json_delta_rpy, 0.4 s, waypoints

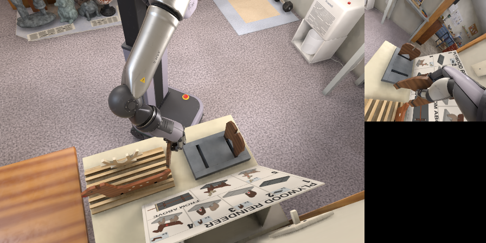R 299 -544 206, 1 1 -100, 96 27 1, 5, tips 13 29 105, 18 46 106, 4 46 105, -10 45 103. Base. Camera 427 -809 794, -19 48 -85, 91 42 4

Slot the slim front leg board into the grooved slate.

{"arm": {"position": {"x": 64.0, "y": 57.2, "z": -22.0}, "rotation": {"roll": 2.1, "pitch": -0.1, "yaw": 25.0}, "grip": 0.00, "thumb": {"thumb_x": -0.6, "thumb_y": 11.2, "thumb_z": -3.2}, "index": {"index_x": -0.9, "index_y": -6.5, "index_z": -2.1}, "middle": {"middle_x": 0.1, "middle_y": -1.8, "middle_z": -0.8}, "ring": {"ring_x": -0.4, "ring_y": -1.4, "ring_z": -0.5}}}
